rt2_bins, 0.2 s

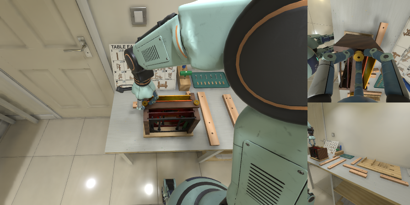R 366 268 233, 0 0 -100, 95 -31 0, 30, tips 0 -23 146, 20 12 147, -20 12 147. Base. Camera 40 213 742, 54 3 -84, 5 -100 0

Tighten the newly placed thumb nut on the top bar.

0 128 128 128 128 128 176 201 128 128 128 128 128 128 128 128 128 128 128 128
